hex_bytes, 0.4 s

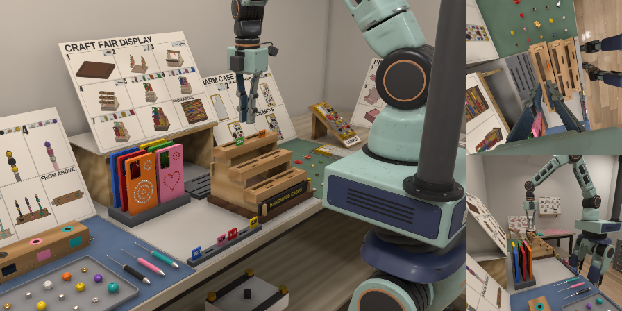R 38 345 1268, 1 100 1, 74 0 -68, 14. Base. Camera 575, 0 34 94, 100 0 0

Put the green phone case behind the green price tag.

47D5FE7EA800800800DCB800800800
